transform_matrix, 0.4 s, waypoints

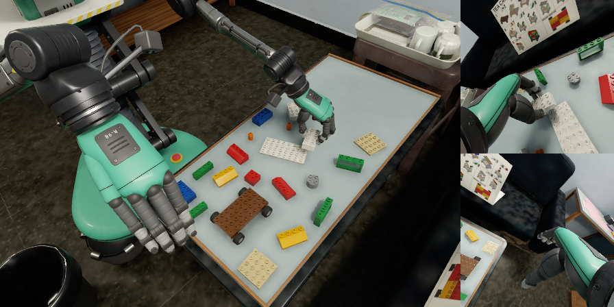R 585 -91 343, 0 0 -100, 100 0 0, 96, tips 15 -12 123, 21 106 124, 4 106 125, -13 107 122, -28 104 102. L 508 364 79, 1 0 -100, -91 -42 -1, 25, tips 14 -24 126, 25 -64 126, 7 -65 127, -10 -43 56, -22 -42 51. Camera 837 -145 699, -54 38 -76, 65 76 -8
right matrix: 0.000 1.000 -0.001 0.585 1.000 0.000 -0.001 -0.091 -0.001 -0.001 -1.000 0.343; gripper: 0.096; thumb: 0.015 -0.012 0.123; index: 0.021 0.106 0.124; middle: 0.004 0.106 0.125; ring: -0.013 0.107 0.122; little: -0.028 0.104 0.102
left matrix: 0.424 -0.906 0.007 0.508 -0.906 -0.424 -0.003 0.364 0.005 -0.005 -1.000 0.079; gripper: 0.025; thumb: 0.014 -0.024 0.126; index: 0.025 -0.064 0.126; middle: 0.007 -0.065 0.127; ring: -0.010 -0.043 0.056; little: -0.022 -0.042 0.051

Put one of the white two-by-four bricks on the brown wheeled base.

right matrix: 0.000 1.000 -0.001 0.585 1.000 0.000 0.000 -0.091 0.000 -0.001 -1.000 0.343
left matrix: 0.296 -0.955 0.005 0.522 -0.955 -0.296 -0.011 0.247 0.012 -0.001 -1.000 0.080; gripper: 0.010; thumb: 0.019 -0.060 0.113; index: 0.021 -0.047 0.120; middle: 0.005 -0.048 0.119; little: -0.021 -0.042 0.051
